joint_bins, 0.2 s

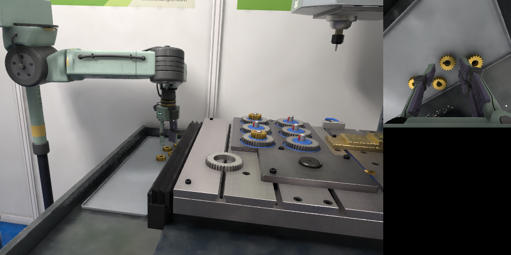R joints -3 93 -105 106 -91 75 -36, 508 393 694, 0 0 -100, 59 81 0, 47. Torso joints 604. Base. Camera 775 -747 1111, -14 95 -29, 99 16 4

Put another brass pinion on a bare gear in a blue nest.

128 127 127 128 127 127 128 99 128 128 128 128
